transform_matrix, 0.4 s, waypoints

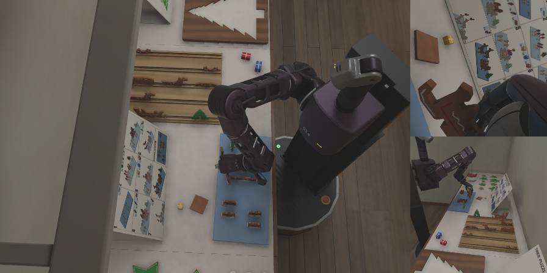R 381 -130 121, -15 -38 -91, 92 -39 1, 3, tips 12 31 104, 19 47 105, 5 47 105, -8 36 47, -18 35 42. Base. Camera 702 163 1485, -23 -29 -93, -80 60 0
matrix: 0.362 0.920 -0.149 0.381 0.838 -0.392 -0.380 -0.130 -0.408 0.013 -0.913 0.121; gripper: 0.003; thumb: 0.012 0.031 0.104; index: 0.019 0.047 0.105; middle: 0.005 0.047 0.105; ring: -0.008 0.036 0.047; little: -0.018 0.035 0.042
base: 0.000 0.000 0.000

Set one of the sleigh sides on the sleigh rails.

matrix: 0.549 0.801 -0.239 0.314 0.730 -0.599 -0.330 -0.068 -0.407 0.007 -0.913 0.096; gripper: 0.000; thumb: 0.012 0.039 0.101; index: 0.019 0.044 0.104; middle: 0.005 0.042 0.102; ring: -0.008 0.036 0.046; little: -0.017 0.034 0.043
base: 0.000 0.001 0.000
